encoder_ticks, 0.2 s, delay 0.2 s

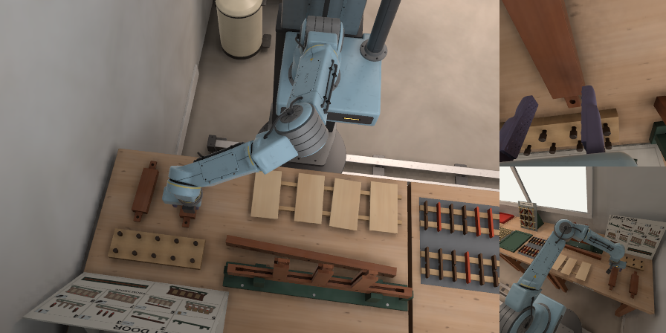R joints 0 67 -57 91 44 69 -97, 539 -304 57, -1 -1 -100, -3 100 -1, 52. Torso joints 592. Base. Camera 940 -58 1287, -40 -8 -91, -14 99 -2
2047,2813,1402,3086,2552,2834,942,52,592,0,0,2048

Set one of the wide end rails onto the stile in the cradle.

2046,2831,1410,3084,2573,2815,951,52,592,0,0,2048
